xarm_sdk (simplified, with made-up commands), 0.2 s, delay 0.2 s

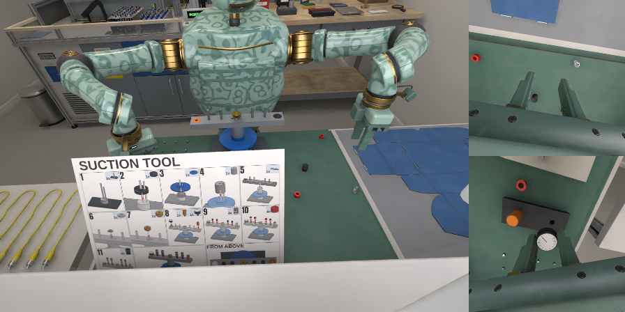R 533 -284 98, 0 -1 -100, 46 -89 1, 30. L 501 337 146, 1 0 -100, 100 -7 1, 39. Base. Camera 986 -5 577, -72 -2 -70, 2 100 -5
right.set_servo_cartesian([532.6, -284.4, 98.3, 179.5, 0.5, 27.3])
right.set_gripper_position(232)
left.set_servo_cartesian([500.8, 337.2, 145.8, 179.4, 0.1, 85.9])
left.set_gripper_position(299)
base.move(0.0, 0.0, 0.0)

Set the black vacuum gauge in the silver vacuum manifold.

right.set_servo_cartesian([509.4, -219.2, 169.6, 180.1, 0.5, 61.8])
right.set_gripper_position(2)
left.set_servo_cartesian([500.7, 337.3, 145.7, 179.4, 0.1, 85.9])
